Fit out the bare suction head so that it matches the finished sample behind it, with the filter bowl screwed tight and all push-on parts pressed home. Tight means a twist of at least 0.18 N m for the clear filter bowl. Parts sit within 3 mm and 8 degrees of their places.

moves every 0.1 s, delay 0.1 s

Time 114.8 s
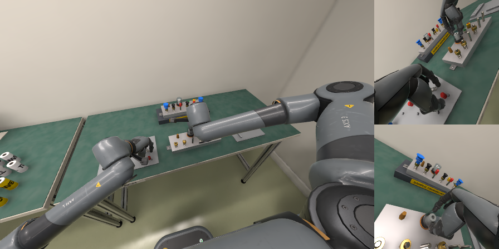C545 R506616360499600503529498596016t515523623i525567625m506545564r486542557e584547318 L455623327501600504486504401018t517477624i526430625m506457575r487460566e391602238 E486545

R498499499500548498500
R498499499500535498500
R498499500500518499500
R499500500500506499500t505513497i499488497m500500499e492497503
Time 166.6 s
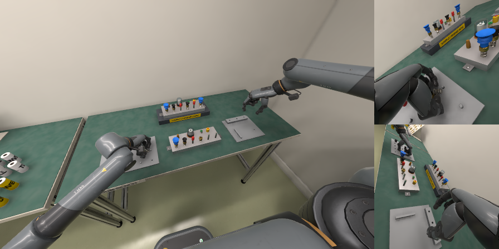C545 R581599378496600502412496548029t517515623i526577625m506544575r487540567e614530283 L449633338517599499499499400010t517472607i526435609m506456575r487460567e395606238 E486545

hold
hold
hold
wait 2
L500500499t500497500i500503500
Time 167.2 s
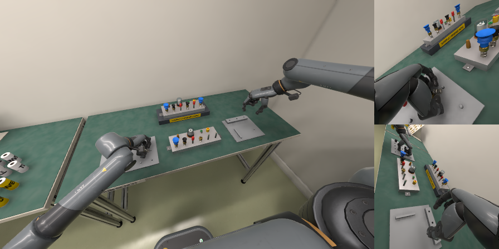C545 R581599378496600502412496548029t517515623i526577625m506544575r487540567e614530283 L449633338517599499500499400010t517472607i526435609m506456575r487460567e395606238 E486545

Lt500495500i500505500
L500500499
Li500505500
Li500505500
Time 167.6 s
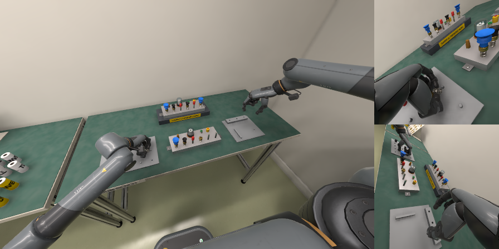C545 R581599378496600502412496548029t517515623i526577625m506544575r487540567e614530283 L449633338517599499500499400003t517468607i525440609m506456575r487460567e395606238 E486545

Li500505500
Lt500502500i500501500r500500499
Lt500499499i500502498m500500498r500500498
L500497500t501497498m500500497r500500497
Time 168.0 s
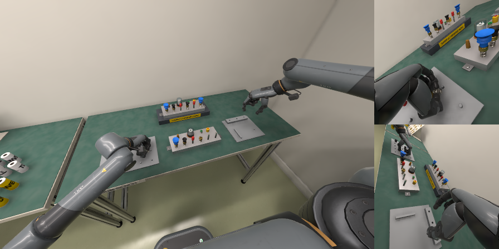C545 R581599378496600502412496548029t517515623i526577625m506544575r487540567e614530283 L449633338517599499500499400003t517469607i525443609m506456574r487460566e395606238 E486545

L499493500t501495498i500504498r500500497
L499489500m500500497r500500497
L500487500t500496499m500500497r500500497
L503478500503502504500m500500497r500500497
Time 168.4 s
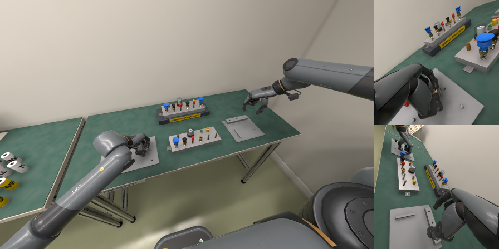C545 R581599378496600502412496548029t517515623i526577625m506544575r487540567e614530283 L449629338517598499500499400001t517467607i525444609m506456571r487460563e395605239 E486545

L506469501506504508500m500500497r500500497
L514467501508505512500t501496499i500504498m500500497r500500497
L521469502510505514500
L529475504511506514500m500500497r500499498
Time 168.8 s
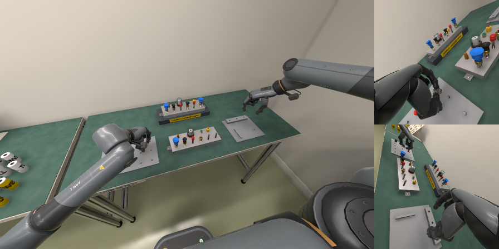C545 R581599378496600502412496548029t517515623i526577625m506544575r487540567e614530283 L454616339501600510492510401001t517467607i525444609m506456567r487460559e395602246 E486545

L534483506510506514500
L537491506510506515500
L537496507511507515500m500499499r500499499
L538497507511507514500
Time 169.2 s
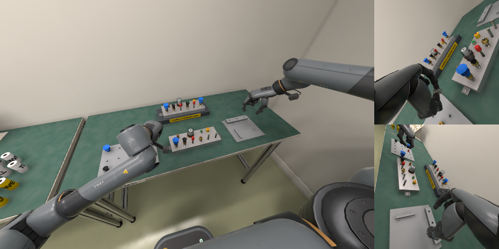C545 R581599377496600502412496548029t517515623i526577625m506544575r487540567e614530283 L469611342481595526479522405001t517467607i525444609m506456565r487459558e401601259 E486545

L539497508510506514500e522495530
L539498508510506514500e524493530
L540499507511506514500e525494528
L540499506511507514500
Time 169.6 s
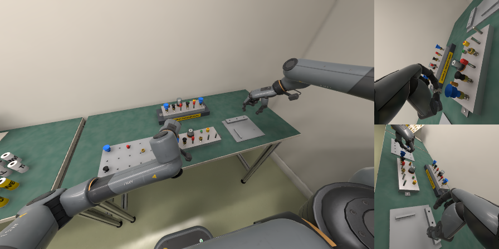C545 R581600377496600502412496548029t517515623i526577625m506544575r487540567e614530283 L485610346465584542466531411001t517467607i525444609m506455564r487458557e412599272 E486545

L539499506510507514500
L538500507510506514500
L537500507511506514500
L538500507511507514500e530488519
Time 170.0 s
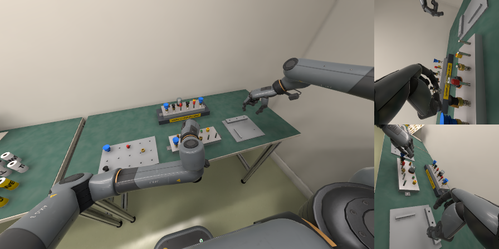C545 R581599378496600502412496548029t517515623i526577625m506544575r487540567e614530283 L501609350453567558451535420001t517467607i525444609m506455564r487458557e425596281 E486545

L539500506510507514500e531487518
L539500507510506514500e533488515
L538500507510506514500e533489512
L537499508510507514500e533488510
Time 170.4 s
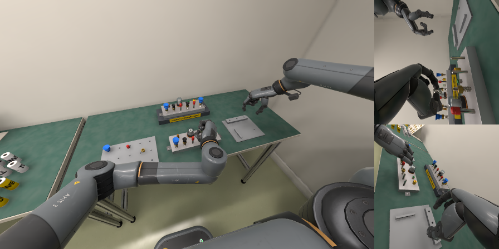C545 R581599377496600502412496548029t517515623i526577625m506544575r487540567e614530283 L518608353446546571437534430001t517467607i525444609m506455564r487458557e439591288 E486545

L538500508510507514500e533488508
L537502508511507514500e534486507
L534505507510507513500e532486505
L521512504507505510500
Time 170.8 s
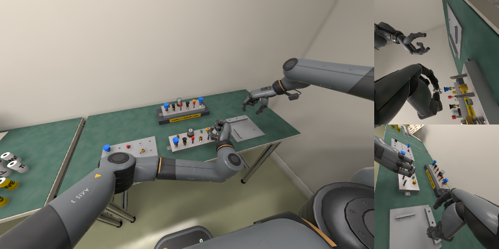C545 R581599377496600502412496548029t517515623i526577625m506544575r487540567e614530283 L533608357446522581424529442001t517467607i525444609m506455564r487458557e454585291 E486545

L508517501503503505500
L501513500501502502500
hold
hold
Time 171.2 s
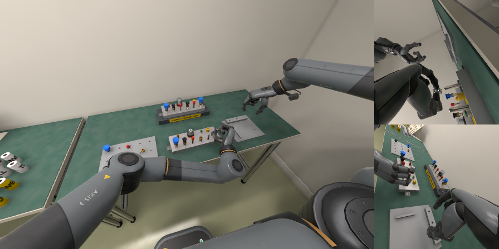C545 R581599377496600502412496548029t517515623i526577625m506544575r487540567e614530283 L536613357448516584421527445001t517467607i525444609m506455564r487458557e457586290 E486545

hold
L500500499500500499500
L500502499501500496500
L501505500503500492500
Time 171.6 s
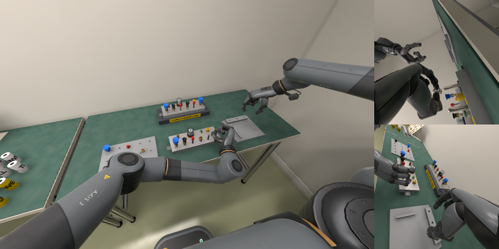C545 R581599378496600502412496548029t517515623i526577625m506544575r487540567e614530283 L536613357448517584421529445001t517467607i525444609m506455564r487458557e456586290 E486545

L501506500503500492500
L501506500
L500505500
L499503500
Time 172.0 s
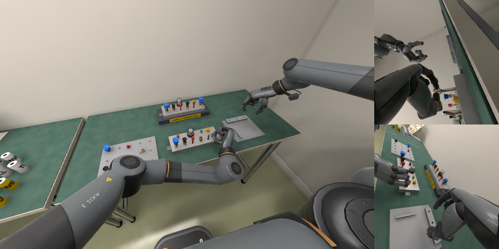C545 R581599377496600502412496548029t517515623i526577625m506544575r487540567e614530283 L536616357449519584424536446001t517467607i525444609m506455564r487458557e457588288 E486545

hold
hold
L500500500
L500501500t501497499i500503499
L500508500t500499500i500501500
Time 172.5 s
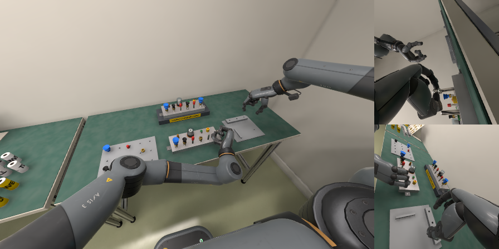C545 R581599378496600502412496548029t517515623i526577625m506544575r487540567e614530283 L536616357449519584424536446001t517467607i525444609m506455564r487458557e457588288 E486545

L500515500t500501500i500499500
L499514500t500502500i500499500
L499509500t500502500i500498500
Lt500503500i500497500
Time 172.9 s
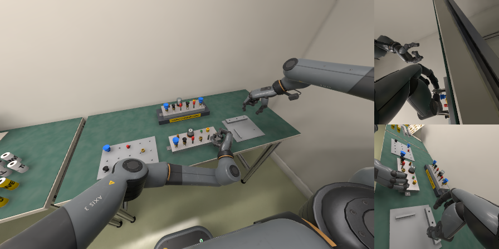C545 R581599377496600502412496548029t517515623i526577625m506544575r487540567e614530283 L536622357449518584424536446004t517469607i525442609m506455564r487458557e459590287 E486545

L500498500500499499500t500505500i501493500m500500502r500500501
L499484501498497496500t500510501i501488500m500501505r500501505e498494504
L497469501496495493500t500508500i501489500m500500506e495490507
L492460500494494490500m500500506r500501506e491487510
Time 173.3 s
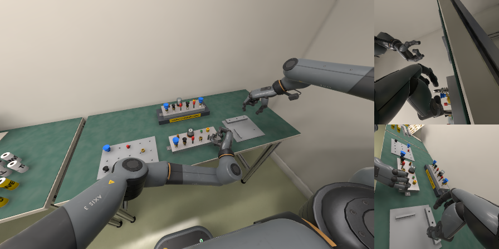C545 R581599377496600502412496548029t517515623i526577625m506544575r487540567e614530283 L535615358447524582428538442017t517477608i526431609m506456569r487459561e458588288 E486545

L486459498493492487500m500500505r500501505e488489509
L476464495492491486500t501501500m500501504e481495506
L467475493492491487500m500501503
L461489492492491487500r500500501
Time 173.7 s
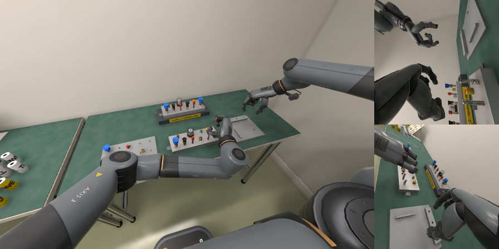C545 R581599378496600502412496548029t517515623i526577625m506544575r487540567e614530283 L526602356445544571443543430020t517479607i526429609m506456574r487460566e449586291 E486545

L458500492492491486500
L457506492492491487500
L456508492492490487500e468515487
L456509491492490487500e469514486
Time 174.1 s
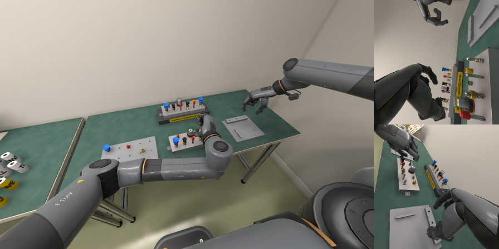C545 R581599377496600502412496548029t517515623i526577625m506544575r487540567e614530283 L508603352448563558462544419020t518479607i526429609m506456575r487460566e436593286 E486545

L456509492492490487500e469514483
L457509493492491487500e470514480
L457508493492491486500e471513478
L457509492492491487500e473513477
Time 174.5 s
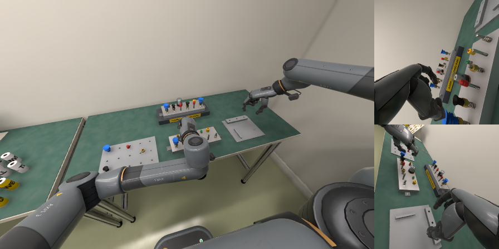C545 R581600378496600502412496548029t517515623i526577625m506544575r487540567e614530283 L490608348456579543482539410020t518479607i526429609m506456575r487460566e422599278 E486545

L457509492492491487500e473512475
L456510492492491487500e474511472
L456510492492491487500e475509471
L455509493492491487500e476508470
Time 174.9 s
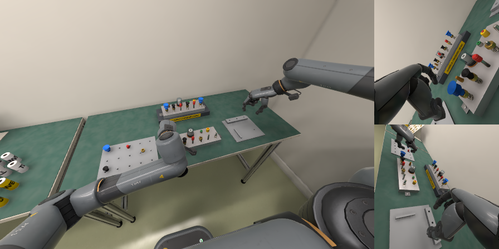C545 R581599378496600502412496548029t517515623i526577625m506544575r487540567e614530283 L471612344468591528501530404020t518479607i526429609m506456575r487460566e410603266 E486545

L456508493492491486500e478506470
L457510493492491486500
L458514493492491487500
L462521493492491487500
